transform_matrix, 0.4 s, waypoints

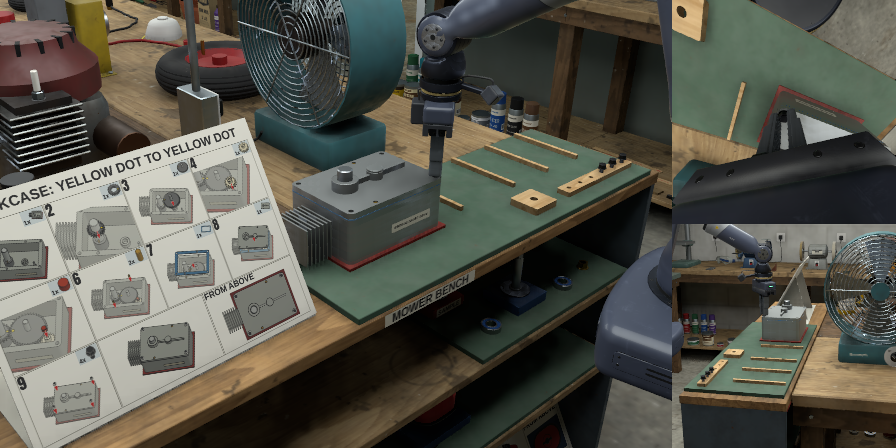R 506 2 127, 0 1 -100, -45 89 1, 12. Base. Camera -48 1046 653, 52 -71 -48, -81 -59 0
matrix: -0.894 -0.447 0.002 0.506 -0.447 0.894 0.007 0.002 -0.005 0.006 -1.000 0.127; gripper: 0.012
base: 0.000 0.000 0.000

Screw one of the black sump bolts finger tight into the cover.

matrix: -0.895 -0.447 0.001 0.506 -0.447 0.895 0.007 0.002 -0.004 0.005 -1.000 0.128; gripper: 0.027
